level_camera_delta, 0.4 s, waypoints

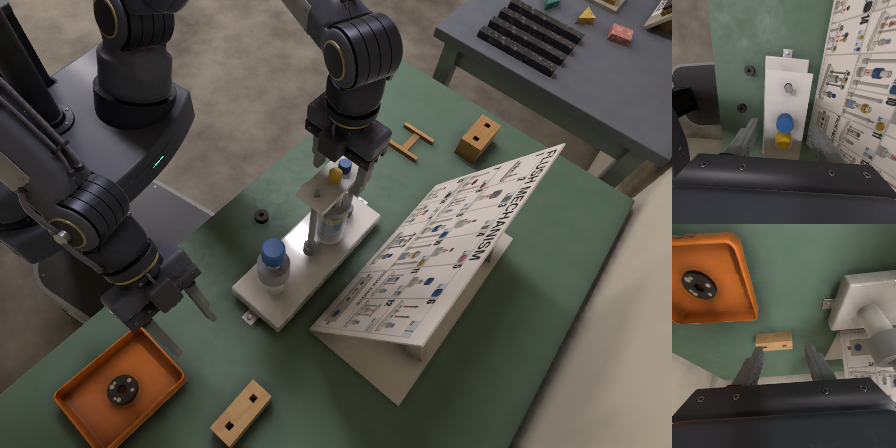R -138 644 192, 44 83 -35, 63 0 78, 55. L 65 544 415, 0 100 0, 78 0 -62, 68. Base. Camera 758, 9 86 51, 99 -11 0

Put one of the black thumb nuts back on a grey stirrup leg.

R500500501499499499500 L495470502499501500500 B500501500
